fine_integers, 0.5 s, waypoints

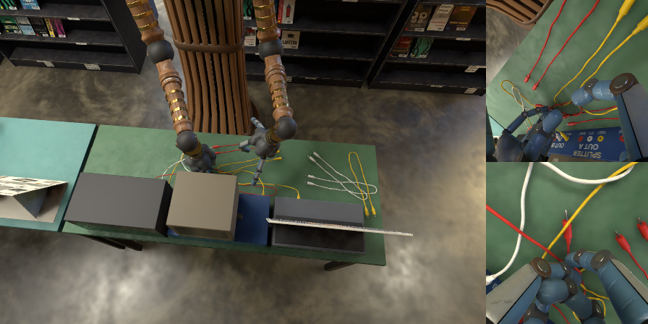R 599 93 827, -4 13 -99, -32 94 14, 0, tips 0 15 156, 9 0 177, 0 -24 111, -10 0 176. L 532 291 911, -8 -43 -90, -15 90 -42, 26, tips 0 22 163, 146 0 158, 0 -23 163, -145 0 158. Base. Camera 1104 346 2061, -41 -7 -91, -11 99 -3
59946,9251,82706,5033,-30712,-2103,0,0,1513,15638,947,15,17652,-6,-2376,11119,-969,-2,17642,53185,29144,91110,1895,-29475,6632,2573,0,2232,16317,14581,12,15766,-8,-2300,16287,-14533,24,15798,0,0,0

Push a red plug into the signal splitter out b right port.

58018,6846,84309,5006,-30726,-2111,0,0,1955,14975,-118,8,17030,-7,-2571,11310,94,-2,17022,53182,29139,91111,1895,-29477,6628,2572,0,2240,16318,14611,13,15739,-7,-2313,16282,-14562,26,15772,-1,2,0
